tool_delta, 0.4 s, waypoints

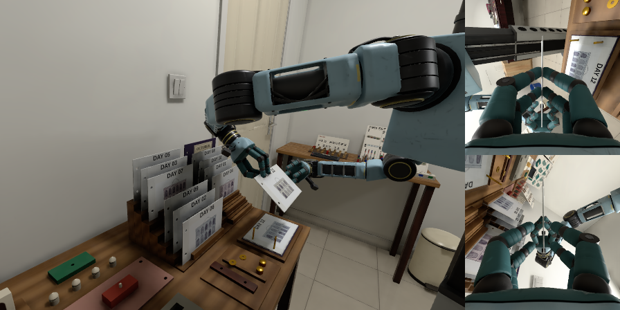R 219 273 731, -63 -10 -77, 49 -82 -29, 23, tips 18 -20 131, 19 20 131, -19 20 131, -19 -20 131. L 115 240 640, 71 57 -42, -49 82 29, 0, tips 18 5 129, 19 -6 130, -19 -6 130, -19 5 130. Base. Camera 454, 2 28 96, 100 -8 0

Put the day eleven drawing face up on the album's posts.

R500501522500500500491t500505500i500496500m500495500r500506500 L501500500500500500501t500474482i500540464m500540463r500461464 B500500500
